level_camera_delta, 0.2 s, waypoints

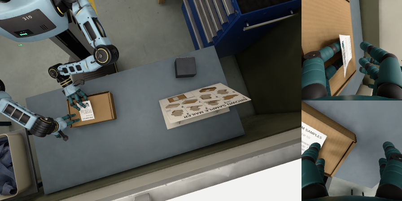R -467 968 -19, 0 100 1, -72 0 -69, 112, tips 18 -66 131, 19 66 131, -19 66 131, -19 -66 131. L -386 973 97, 45 44 -77, -1 -87 -50, 30, tips 18 23 131, 19 -23 131, -19 -23 131, -19 23 131. Base. Camera 1110, 0 99 13, 100 0 0

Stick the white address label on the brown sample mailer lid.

R514506490499485500500t500500500i500500500m500500500r500500500 L500510502505500501499t500500500i500500499m500500500r500500500 B500500500
